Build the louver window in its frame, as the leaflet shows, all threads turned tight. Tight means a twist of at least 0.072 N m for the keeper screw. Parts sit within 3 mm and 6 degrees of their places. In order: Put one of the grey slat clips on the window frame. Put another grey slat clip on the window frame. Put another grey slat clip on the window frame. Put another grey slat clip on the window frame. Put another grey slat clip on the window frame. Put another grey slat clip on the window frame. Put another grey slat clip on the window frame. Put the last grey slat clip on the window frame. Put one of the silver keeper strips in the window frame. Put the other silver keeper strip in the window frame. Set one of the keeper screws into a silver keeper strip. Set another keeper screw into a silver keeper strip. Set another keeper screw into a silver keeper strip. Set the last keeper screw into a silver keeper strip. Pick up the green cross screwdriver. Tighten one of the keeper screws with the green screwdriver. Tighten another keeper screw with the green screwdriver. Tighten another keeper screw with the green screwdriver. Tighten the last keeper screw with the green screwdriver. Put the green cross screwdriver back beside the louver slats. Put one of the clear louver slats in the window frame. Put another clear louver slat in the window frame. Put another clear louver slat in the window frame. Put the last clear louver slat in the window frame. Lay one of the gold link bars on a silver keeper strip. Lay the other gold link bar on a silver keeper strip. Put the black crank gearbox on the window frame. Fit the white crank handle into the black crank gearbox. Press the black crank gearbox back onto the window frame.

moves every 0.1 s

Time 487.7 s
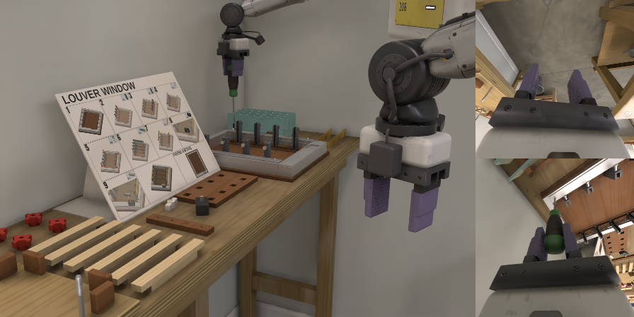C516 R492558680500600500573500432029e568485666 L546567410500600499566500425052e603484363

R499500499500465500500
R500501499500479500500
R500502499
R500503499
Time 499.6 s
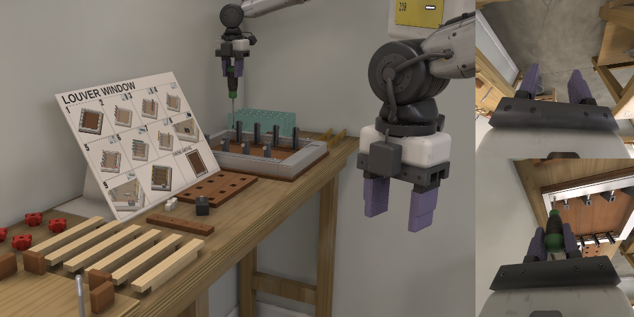C516 R492559680500600500588500453029e568486666 L546567410500600499566500425052e603484363

hold
R500503499
hold
hold
hold
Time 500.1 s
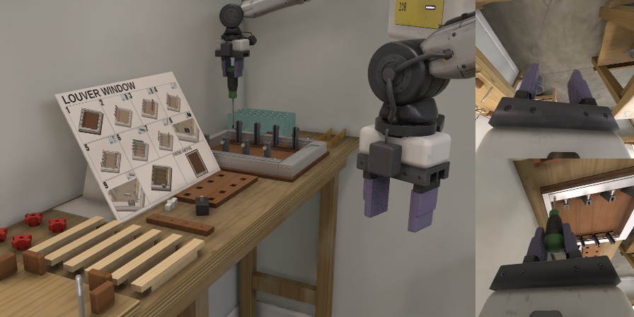C516 R492559680500600500588500453029e568486666 L546567410500600499566500425052e603484363

hold
hold
R500504499500505501500
R500504499500516501500
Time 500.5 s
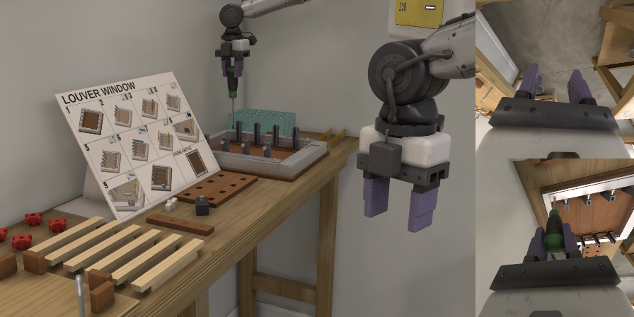C516 R492559680500600500587500451029e568486666 L546567410500600499566500425052e603484363

R501504500499527501500
R501503500499537501500
R499504499500543500500
R500504499500545500500
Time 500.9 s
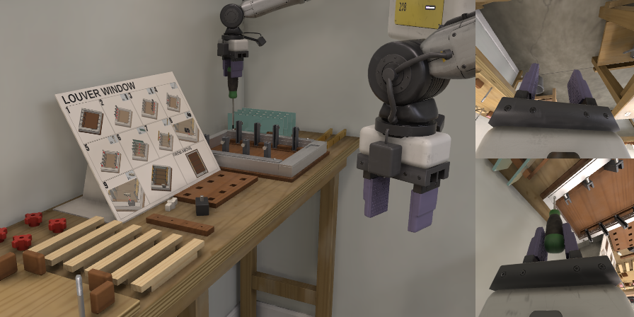C516 R492559680500600500553500415029e568486666 L546567410500600499566500425052e603484363

R501504499500546501500
R502503500499546501500
R501504500499546500500
R501504500499546500500
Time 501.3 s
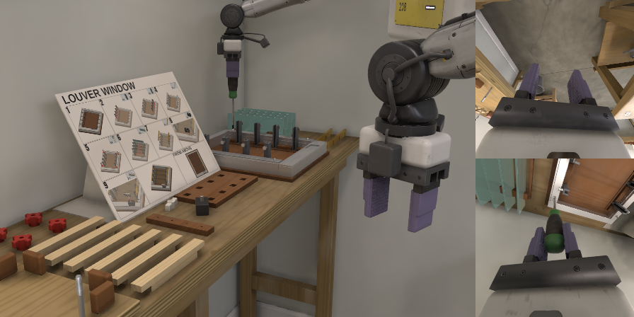C516 R492559681499600500490500401029e568486666 L546567410500600499566500425052e603484363

R501504498500546500500
R501504498500545500500
R501504499499545500500
R502504499499546501500
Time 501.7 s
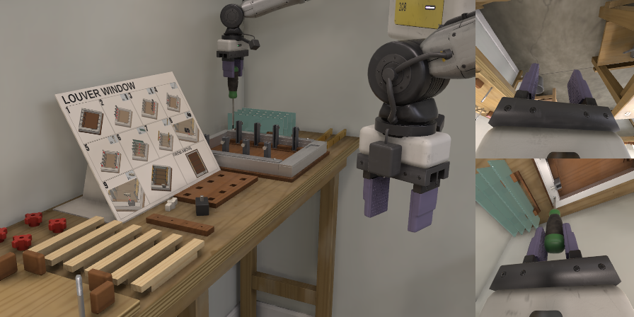C516 R492559681499600500431500428029e568486666 L546567410500600499566500425052e603484363

R502504498499546501500
R501504498499545500500
R500504498499546500500
R500504498499546500500
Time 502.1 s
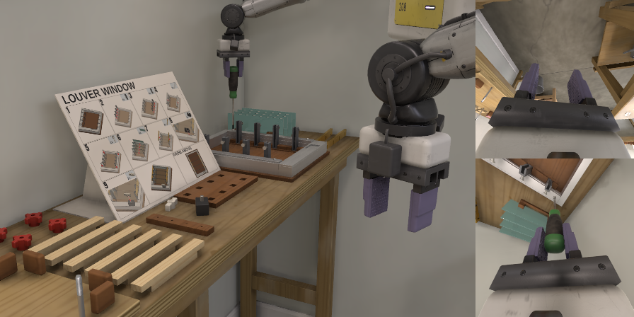C516 R492559680499600501401499486029e568485666 L546567410500600499566500425052e603484363

R501504498499546501500
R501504498499541501500
R501504498499534501500
R499504498499522500500
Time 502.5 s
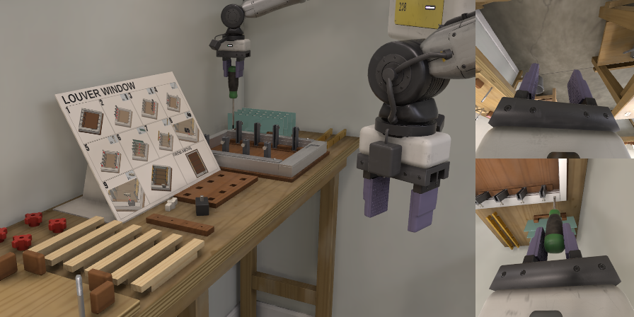C516 R492559680499600501410499543029e568485666 L546567410500600499566500425052e603484363

R499504498499510500500
hold
hold
R501502499
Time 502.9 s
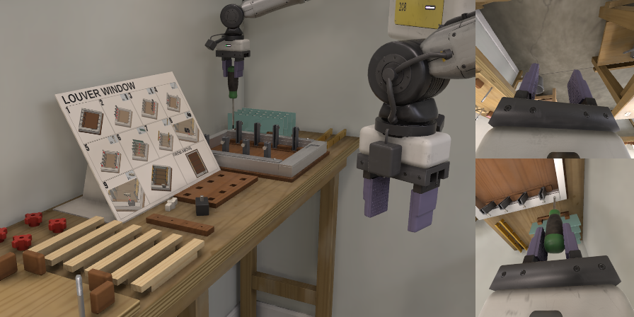C516 R492559680500600501414499550029e568486666 L546567410500600500566500425052e603484363

R501500499
R501498497500499501500
R500497498500496500500
R500497500499488500500
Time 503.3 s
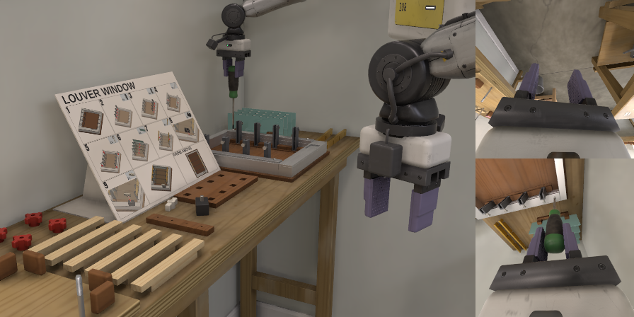C516 R492558680499600502412498548029e569484666 L546567410500600499566500425052e603484363

R500499500499477500500
R501500500500463500500
R501500501500453500500
R500500502500448500500
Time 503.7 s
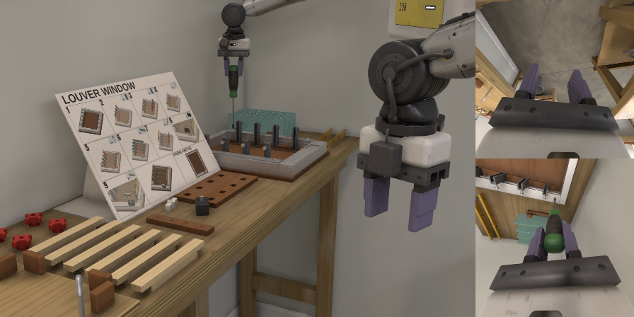C516 R493558680498600500400498509029e569484666 L546567410500600499566500425052e603484363

R498500501501447499500
R499500501501447500500
R500500500501447500500
R500500502500447500500
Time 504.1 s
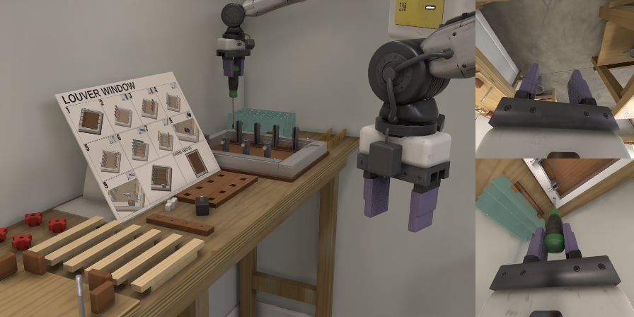C516 R492558680499600500429499429029e569484666 L546567410500600499566500425052e603484363

R499500501500446500500
R499500500500446500500
R499499499501446500500
R499499499501447500500
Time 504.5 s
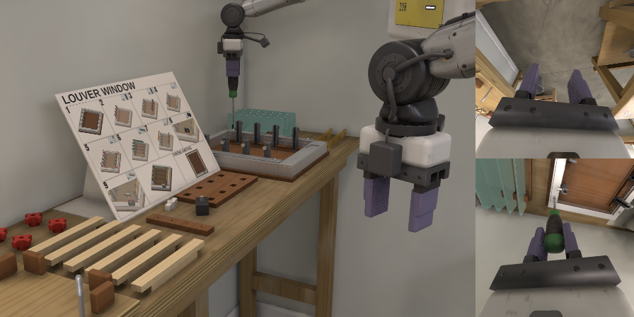C516 R492558680499600499501499400029e568485666 L546567410500600499566500425052e603484363

R498499499501447499500
R498500500500447499500
R500500500500448500500
R500500500500457500500
